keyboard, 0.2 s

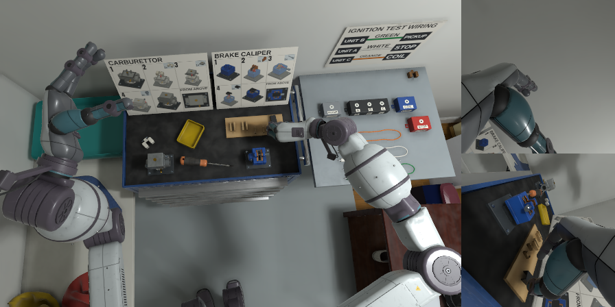R 181 1012 369, -19 81 55, -98 -10 -19, 26, tips 21 26 153, 22 91 155, 9 55 93. L -225 467 263, 80 -17 57, 56 -14 -82, 119, tips 21 14 152, 30 -130 154, 6 -130 154. Base. Camera 1077, 0 97 25, 100 0 0

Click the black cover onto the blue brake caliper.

R> a2 r2 w13 e1 x1
